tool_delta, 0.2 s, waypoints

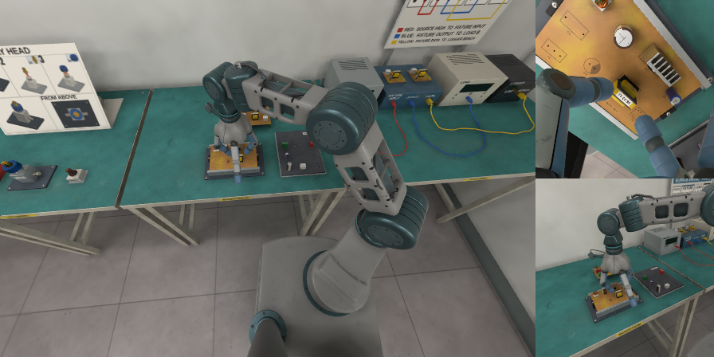R -102 564 440, 1 100 1, 99 -1 10, 37, tips 0 -28 158, 124 0 138, 0 28 158, -124 0 138. Camera 644, 0 86 51, 100 0 0

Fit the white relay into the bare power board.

R500503497500500496489t500506500i500500500m500495500r500500501
